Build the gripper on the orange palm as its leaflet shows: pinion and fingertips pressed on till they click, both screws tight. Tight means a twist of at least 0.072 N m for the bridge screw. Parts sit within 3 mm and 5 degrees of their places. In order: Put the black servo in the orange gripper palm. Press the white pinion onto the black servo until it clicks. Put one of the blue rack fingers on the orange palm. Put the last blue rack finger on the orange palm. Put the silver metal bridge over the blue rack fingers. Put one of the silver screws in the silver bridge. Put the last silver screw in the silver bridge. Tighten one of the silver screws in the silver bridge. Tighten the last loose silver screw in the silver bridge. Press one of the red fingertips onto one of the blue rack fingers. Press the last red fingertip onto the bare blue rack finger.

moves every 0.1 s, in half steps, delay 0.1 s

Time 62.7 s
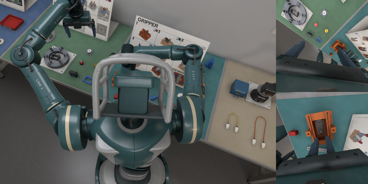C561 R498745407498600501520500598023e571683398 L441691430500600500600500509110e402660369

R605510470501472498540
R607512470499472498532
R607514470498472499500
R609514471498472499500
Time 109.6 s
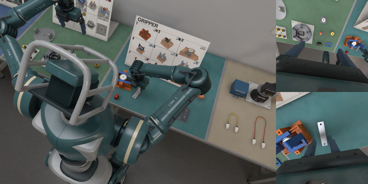C561 R513750392506599510584500446040e565662350 L428693442500600500592500462110e366664407

hold
R500500500
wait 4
R499508502500502500500e497500503
R499518502e494502507
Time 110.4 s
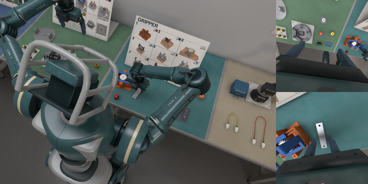C561 R513753392507599510584500445040e565663350 L428693442500600500592500462110e366664407

R499530502500502500500
R502534501
R500528500499502502500
R500516500
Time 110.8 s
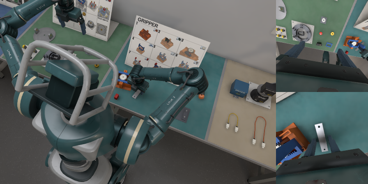C561 R513759392507599510583500444040e564665352 L428693442500600500592500462110e366664407

R500506500
hold
R500502500500500500460
hold
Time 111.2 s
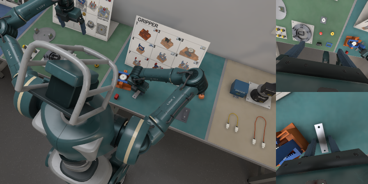C561 R513760392506599510583500444040e564666353 L428693442500600500592500462110e366664407

hold
hold
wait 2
R502500501
R502486501
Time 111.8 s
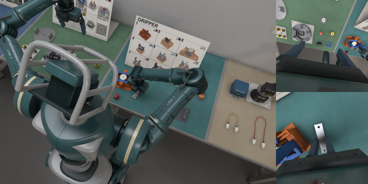C561 R513760392506599510583500444023e564666353 L428693442500600500592500462110e366664407

R502468501
R500446500
R500436500
R500446500
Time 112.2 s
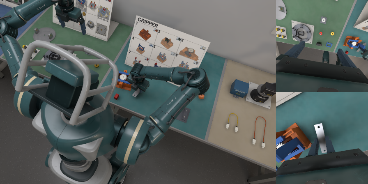C561 R513754392506599510583500444023e565663351 L428693442500600500592500462110e366664407

R500464500
R500482500
hold
R500500500
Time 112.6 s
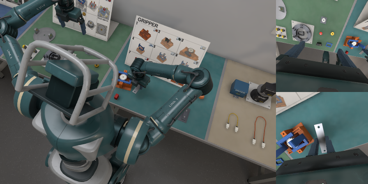C561 R513745392506599510583500444023e565659348 L428693442500600500592500462110e366664407

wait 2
R500488500501498498500
R499472502501496498500
R492450506500492500500e497472489
R482434512499488502500e490466491
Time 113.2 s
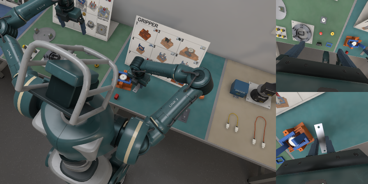C561 R513741393507599510584500445023e565658347 L428693442500600500592500462110e366664407

R467430524500484500500
R451434537500484500500
R438458546500484500500
R431488550500484500500
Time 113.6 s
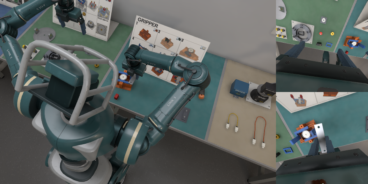C561 R505727398505599511589500455023e561651348 L428693442500600500592500462110e366664407

R434524547500484500500
R444550541502484501500
R462566527502484501500
R478570515502486501500
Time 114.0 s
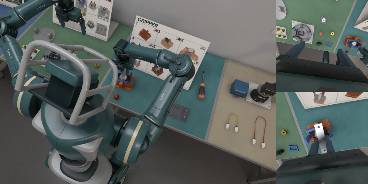C561 R492733408504599511594500466023e549655359 L428693442500600500592500462110e366664407

R492556506502490501500
R498538501500494500500
R500518500
hold
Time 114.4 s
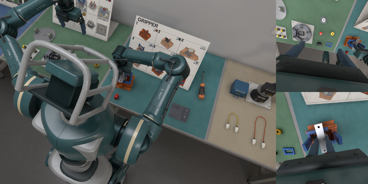C561 R490744409503599511596500472023e546661364 L428693442500600500592500462110e366664407

R500500500
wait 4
R500502500
R502506501499500502500
R502512499
R502514499
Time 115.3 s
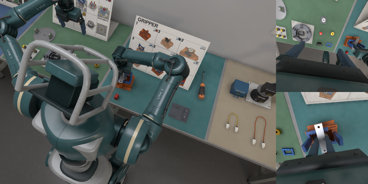C561 R490745409503599511596500472023e546662364 L428693442500600500592500462110e366664407

R500512500
R498508499
R500506500
hold
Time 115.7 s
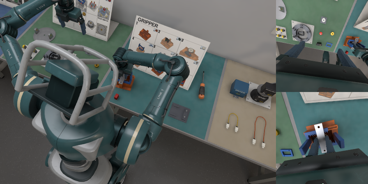C561 R490747409503599511596501472023e547664365 L428693442500600500592500462110e366664407

hold
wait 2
R500502500500500500515
R500502500500500500511
hold
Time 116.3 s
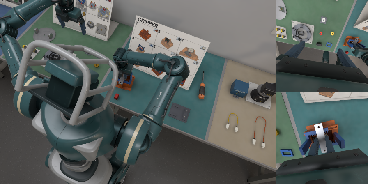C561 R490747409503599511596501472027e547664365 L428693442500600500592500462110e366664407

hold
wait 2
R502488501500498500500
R502470501500494500500
R500444500501482498500e504468486
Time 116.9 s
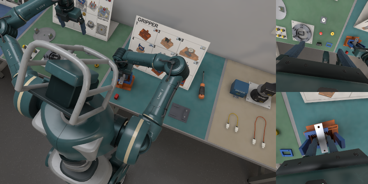C561 R491747409503599511596501473034e547664364 L428693442500600500592500462110e366664407

R503428497499468498490
R520432489495450495500
R540448475495436495500
R562470460495430495500
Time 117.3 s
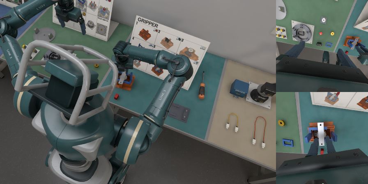C561 R492734408502599511600498495024e549657360 L428693442500600500592500462110e366664407

R582488447495428495500
R592500439493426494500
R595502436493426494500
R595504436495428495500e573516412
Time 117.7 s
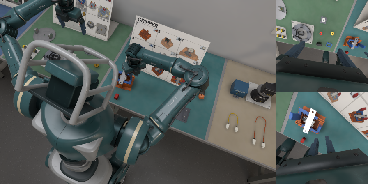C561 R508730397501600508589495546024e565658348 L428693442500600500592500462110e366664407

R597506437495428497500e567516404
R595510438495428497500
R594516440495426497500
R592528439495426497500
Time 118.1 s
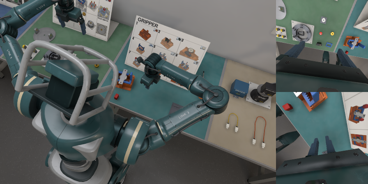C561 R528731384501600506553495585024e579663328 L428693442500600500592500462110e366664407

R590538441495426497500
R590542441495426497500
R590544441495426497500
R587544442496426499500
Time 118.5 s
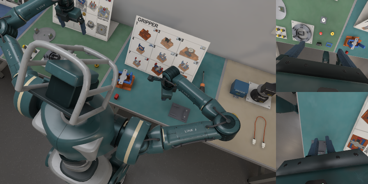C561 R548738371500600503502497600024e587672307 L428693442500600500592500462110e366664407

R587544442496426499500
R585542444496430499500
R578540448496434499500
R560530460496448499500
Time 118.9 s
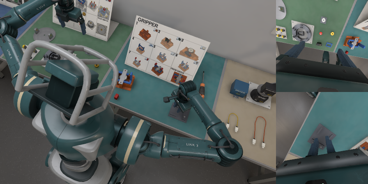C561 R566747359500600501451499587024e588681287 L428693442500600500592500462110e366664407

R540520475498466499500
R520508489498482499500
hold
R500500500
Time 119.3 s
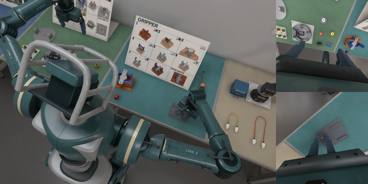C561 R576752353500600500429500570024e586684280 L428693442500600500592500462110e366664407

hold
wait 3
R501506502
R501514502502502499500
R501520504
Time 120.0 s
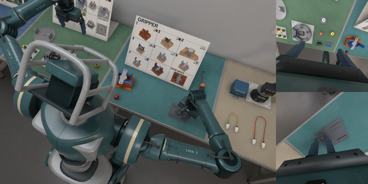C561 R576753353500600499429500570024e586684280 L428693442500600500592500462110e366664407

R501522504500502500500
R501518502500502500500
R500512500
hold
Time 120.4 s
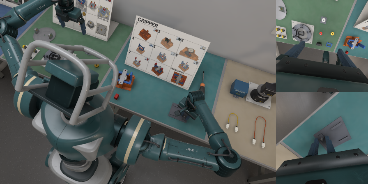C561 R576757354500600500430500571024e587684282 L428693442500600500592500462110e366664407

hold
R499500502500500500476
hold
hold
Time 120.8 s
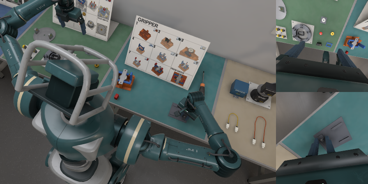C561 R576757354500600500430500571019e587684282 L428693442500600500592500462110e366664407

hold
R502498501
R502484501
R500466500
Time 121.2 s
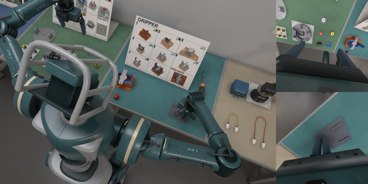C561 R576757354500600500430500571008e587684282 L428693442500600500592500462110e366664407

R491448504
R483438510e498486506
R479446515e502480515
R480464513
